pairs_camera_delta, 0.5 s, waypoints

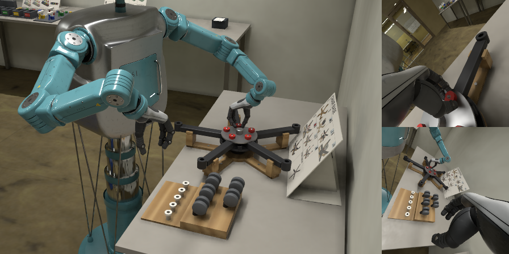R -100 51 1151, -2 89 46, 77 -27 57, 46, tips 15 16 125, 23 77 125, 6 77 126. L 202 -11 1854, -3 89 45, 89 23 -41, 16, tips 20 -27 124, 24 -62 126, 5 -56 124. Base. Camera 941, 2 -89 -46

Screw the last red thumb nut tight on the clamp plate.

R: position x=+0 y=-1 z=+1 rotation rx=-0.1 ry=+0.0 rz=+0.0 thumb thumb_x=+0 thumb_y=+0 thumb_z=+0 index index_x=+0 index_y=+0 index_z=+0 | L: position x=+3 y=-3 z=+7 rotation rx=+0.2 ry=+18.3 rz=+9.1 grip=-16 thumb thumb_x=-1 thumb_y=-29 thumb_z=-10 index index_x=-3 index_y=+19 index_z=-7 middle middle_x=+1 middle_y=+11 middle_z=-6 | base forward=+0 left=+0 turn_left=+0.0
